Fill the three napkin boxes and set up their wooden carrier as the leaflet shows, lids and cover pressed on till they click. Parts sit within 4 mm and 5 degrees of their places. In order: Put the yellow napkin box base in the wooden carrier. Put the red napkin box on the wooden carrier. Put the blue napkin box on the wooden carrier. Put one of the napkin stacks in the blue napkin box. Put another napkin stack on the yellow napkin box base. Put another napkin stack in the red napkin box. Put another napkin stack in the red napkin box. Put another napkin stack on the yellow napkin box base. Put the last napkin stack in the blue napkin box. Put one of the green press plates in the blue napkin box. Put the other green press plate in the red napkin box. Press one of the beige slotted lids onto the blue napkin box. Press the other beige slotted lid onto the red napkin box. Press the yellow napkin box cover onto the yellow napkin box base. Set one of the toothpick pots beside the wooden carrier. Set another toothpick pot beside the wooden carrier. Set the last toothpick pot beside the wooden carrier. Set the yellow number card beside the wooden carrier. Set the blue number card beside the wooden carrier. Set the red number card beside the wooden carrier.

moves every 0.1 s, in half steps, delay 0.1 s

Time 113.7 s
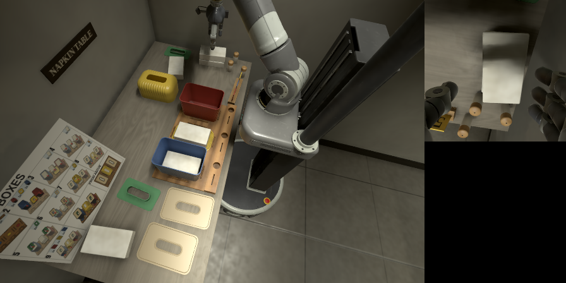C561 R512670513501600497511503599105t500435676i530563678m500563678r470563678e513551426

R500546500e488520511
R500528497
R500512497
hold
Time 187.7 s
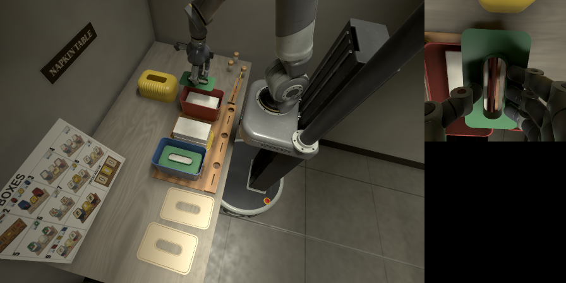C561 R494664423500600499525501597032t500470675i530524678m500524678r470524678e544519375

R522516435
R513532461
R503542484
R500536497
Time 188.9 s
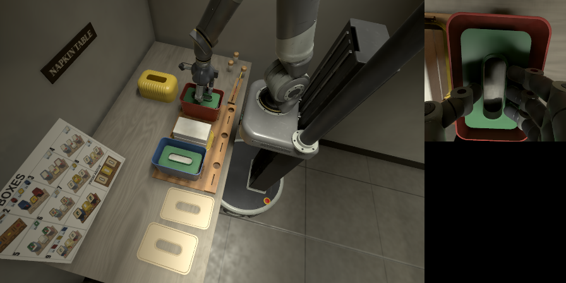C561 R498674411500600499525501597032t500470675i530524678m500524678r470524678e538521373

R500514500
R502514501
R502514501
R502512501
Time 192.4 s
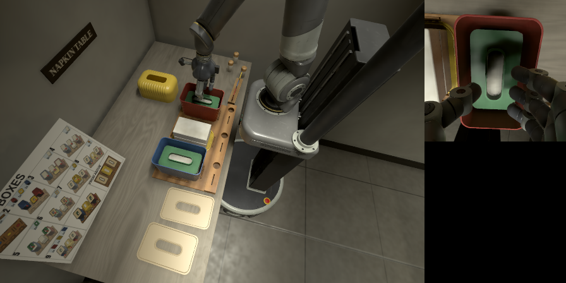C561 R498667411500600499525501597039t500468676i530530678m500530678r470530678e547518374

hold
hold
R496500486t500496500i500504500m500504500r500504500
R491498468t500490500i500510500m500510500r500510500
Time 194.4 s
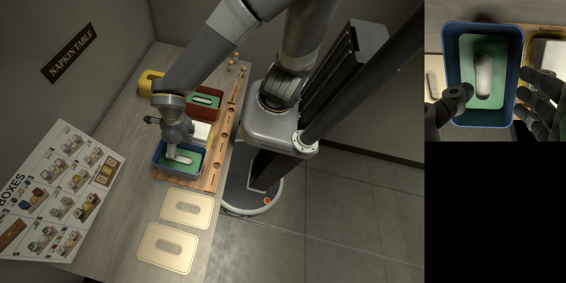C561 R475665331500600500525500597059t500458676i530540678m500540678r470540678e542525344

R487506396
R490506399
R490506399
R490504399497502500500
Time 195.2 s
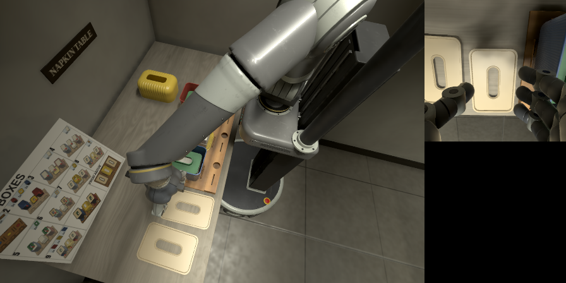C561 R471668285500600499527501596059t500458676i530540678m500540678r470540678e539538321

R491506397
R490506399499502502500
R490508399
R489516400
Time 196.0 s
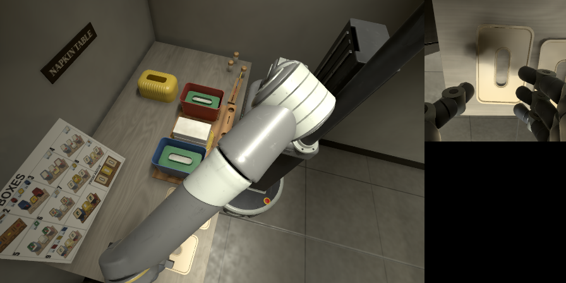C561 R467679243500600500528500596059t500458676i530540678m500540678r470540678e532565299

R497574492
R498562499
R500544503
R500530503
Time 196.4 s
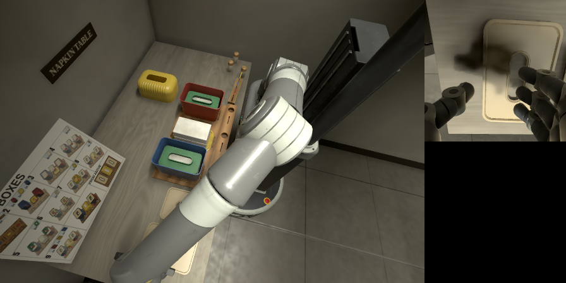C561 R466695241500600499528501596059t500458676i530540678m500540678r470540678e530573295

R500514503
hold
hold
hold
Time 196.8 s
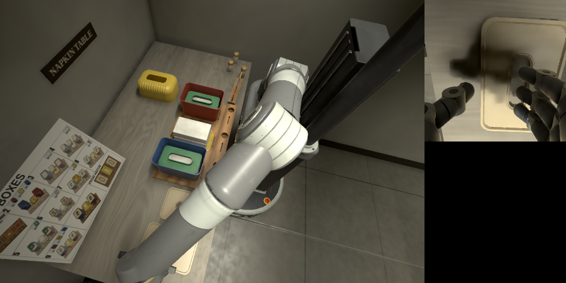C561 R466698241499600499528501596059t500458676i530540678m500540678r470540678e529574295

R500500500
R500502500
R502506501
R502508501
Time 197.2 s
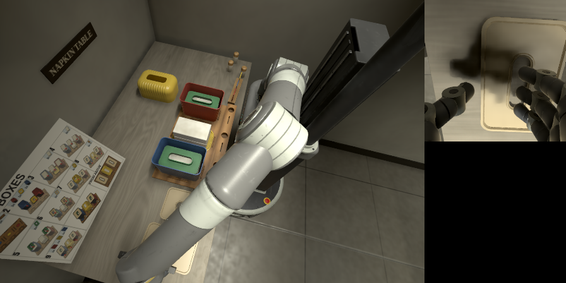C561 R466698241499600499528501596059t500458676i530540678m500540678r470540678e529574295

R503508500
R503508500
R503510500
R502510501
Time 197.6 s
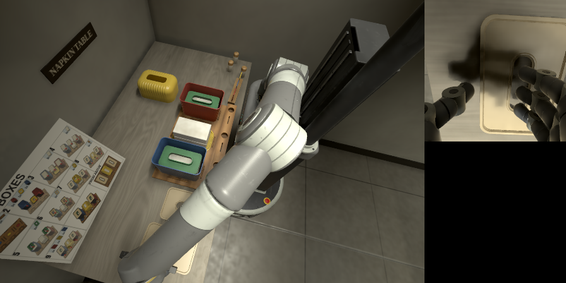C561 R467700241499600499528501596059t500458676i530540678m500540678r470540678e529575294

R500510500
R500510500
R500508500
R500508500
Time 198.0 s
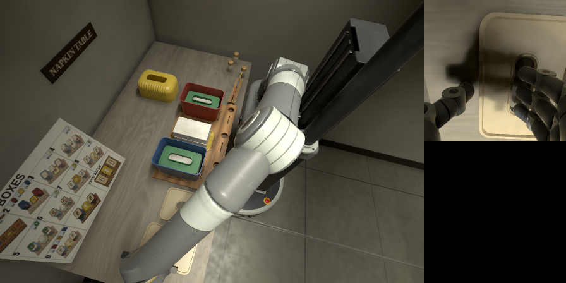C561 R467702241499600499528501596059t500458676i530540678m500540678r470540678e529577294

R502508501
R502508501
R500508500
R497508500
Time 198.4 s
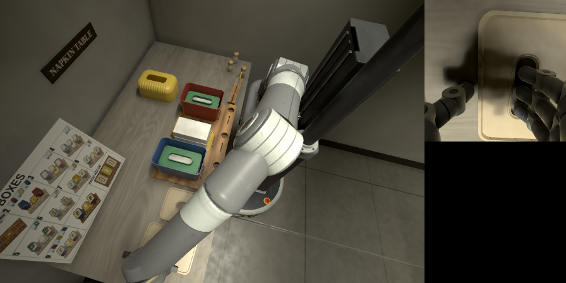C561 R467704241499600499528501596059t500458676i530540678m500540678r470540678e529577294

R499508502
R502506501
R500500500
hold
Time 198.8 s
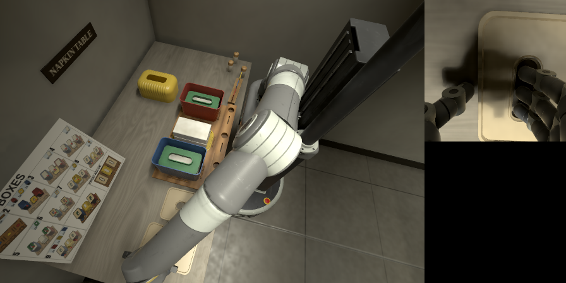C561 R467705241499600499528501596059t500458676i530540678m500540678r470540678e528578293

hold
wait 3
R502500501t500505500i500495500m500495500r500495500
hold
Rt500505500i500495500m500495500r500495500
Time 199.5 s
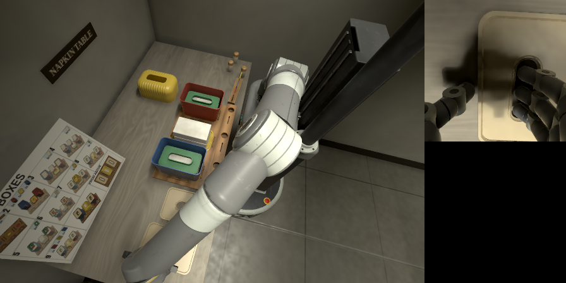C561 R467705241499600499528501596053t500461676i530537678m500537678r470537678e528578293

Rt500505500i500495500m500495500r500495500
Rt500501500i500495500m500495500r500495500
Rt500502500i500499500m500499500r500499500
Rt500506498i500499499m500499499
Rt500510497i500497499m500497499r500498499
Rt500511497i500496499m500496499r500496499
Ri500495499m500495499
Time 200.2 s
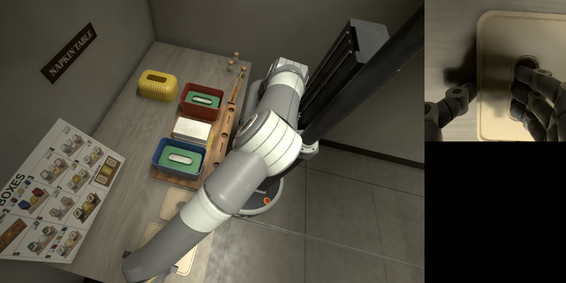C561 R467705241499600499528501596048t500464675i530534678m500534678r470534678e528578293

Rr500495499
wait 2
R500490500
R500480500
R500468500
R502458501
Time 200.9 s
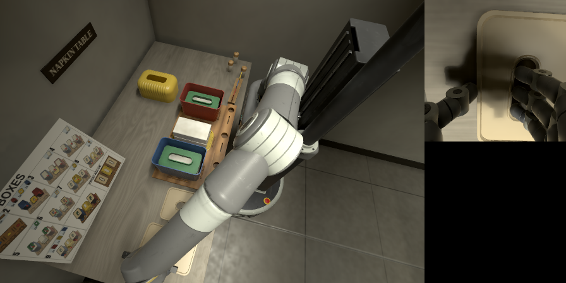C561 R467702241499600499528501596047t500464675i530534678m500534678r470534678e529576294

R500448500
R500440500
R502430501
R500420503
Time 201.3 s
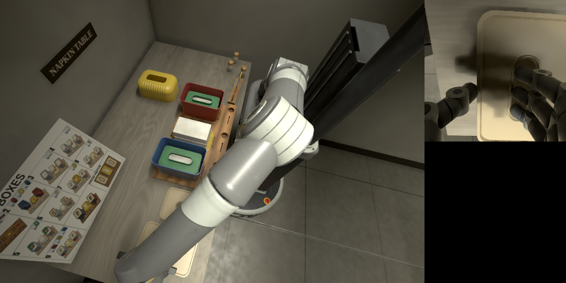C561 R467692241499600498528502596047t500464675i530534678m500534678r470534678e531570296

R501412508
R501412517
R504422538
R506438561
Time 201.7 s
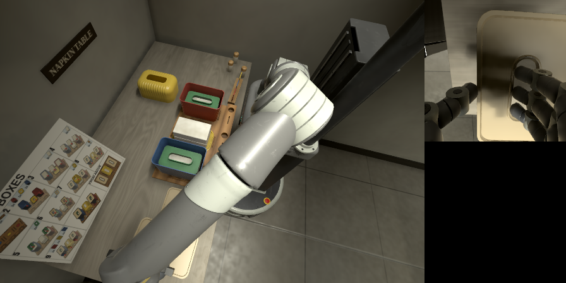C561 R467671244499600498528502596047t500464675i530534678m500534678r470534678e536556303

R507460580
R508480589
R509492593501498498500
R509498593
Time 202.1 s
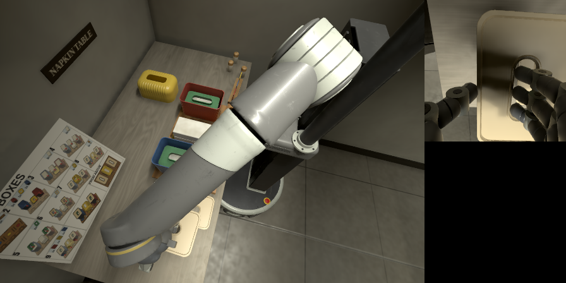C561 R469664259499600498527502596047t500464675i530534678m500534678r470534678e538546311

R508500594
R508500592
R508500592
R508500594503498500500
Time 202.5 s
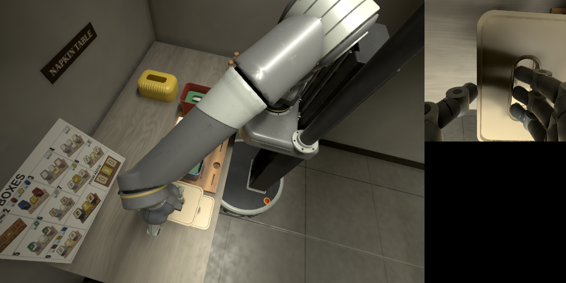C561 R471664282499600498527502596047t500464675i530534678m500534678r470534678e541535324

R508500594
R508498592
R508498589501500498500
R509500584
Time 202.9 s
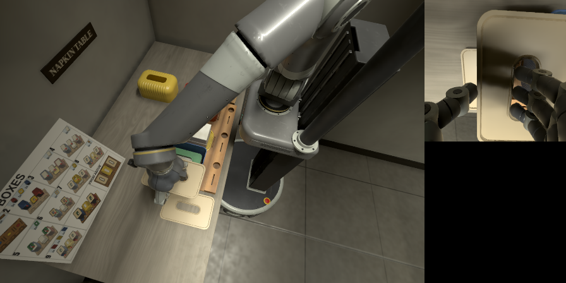C561 R473663303499600498526502597047t500464675i530534678m500534678r470534678e542529335

R508500576
R507502562
R505510546
R504518532501498498500
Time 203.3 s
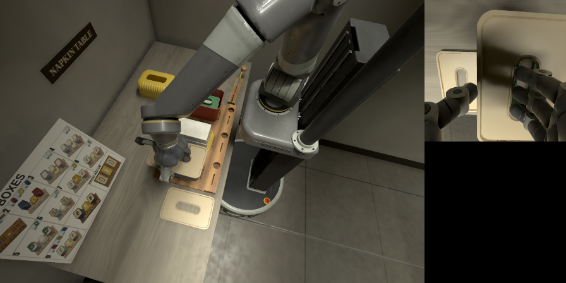C561 R474664318500600498526502597047t500464675i530534678m500534678r470534678e542526342

R501522517
R502522507
R500512503
hold
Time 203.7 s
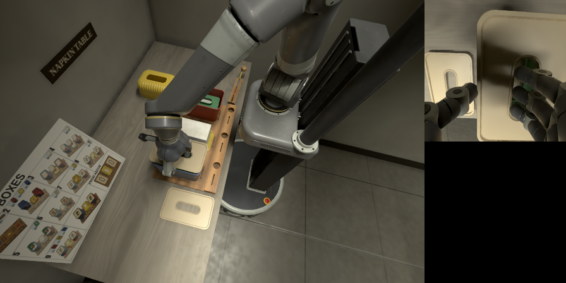C561 R475669322500600499525501597047t500464675i530534678m500534678r470534678e540527340

R500500500
hold
hold
R498500499
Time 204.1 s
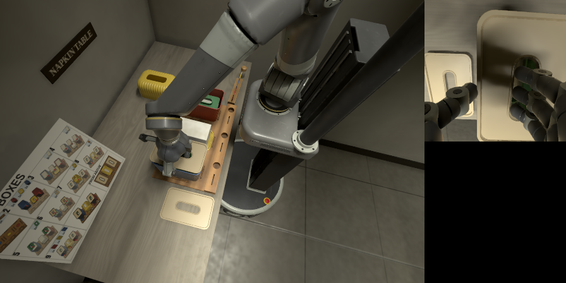C561 R474669322500600499525501597047t500464675i530534678m500534678r470534678e540527340

R498502499502500501500
R500504497
R500504497503500500500
R498504499
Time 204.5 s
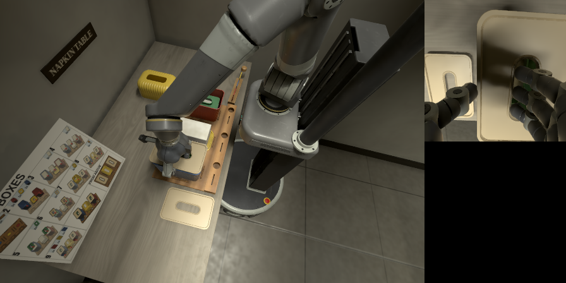C561 R474669321500600500525500597047t500464675i530534678m500534678r470534678e540527339

R500506500
R502506501
R502504501
R500504500
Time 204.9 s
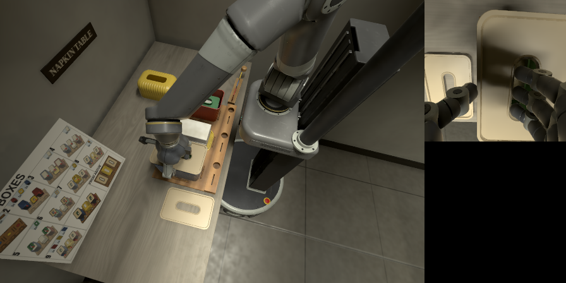C561 R474671321500600500525500597047t500464675i530534678m500534678r470534678e539528338

R500506500
R500506500
R500506500
R500506500
